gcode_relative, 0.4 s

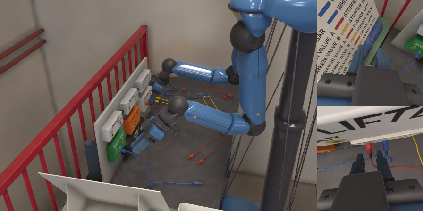R 549 -168 184, 43 1 -90, 1 -100 -1, 28. L 431 395 319, 63 32 -71, 38 -92 -8, 28. Base. Camera 32 1381 1157, 25 -81 -53, -96 -28 -3

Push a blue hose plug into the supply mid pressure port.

T1 G91 G1 X-28.9 Y-76.4 Z49.1 A0.4 B-6.3 C-8.0 S28.1
T2 G91 G1 X-10.1 Y-34.4 Z-52.6 A5.5 B16.1 C-22.3 S28.0
